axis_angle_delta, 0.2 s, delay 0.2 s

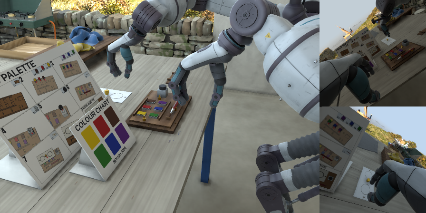R 777 158 117, -1 -1 -100, 98 -21 -1, 27, tips 21 34 153, 30 82 155, 6 82 155. L 421 443 192, -1 0 -100, -100 9 1, 59, tips 21 -18 153, 30 -98 155, 6 -98 155. Base. Camera 315 1128 540, 26 -84 -48, -95 -30 -1

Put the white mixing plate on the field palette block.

right position: 7.8 -0.9 -2.5; rotation: 0.10 -0.32 -0.94 2.6; gripper: 3.2; thumb: 0.1 -0.2 0.0; index: 0.0 0.3 0.0; middle: 0.0 0.2 0.0
left position: 0.0 0.0 0.0; rotation: -0.92 0.37 -0.14 0.1; gripper: 6.0; thumb: 0.0 0.0 0.0; index: 0.0 0.0 0.0; middle: 0.0 0.0 0.0
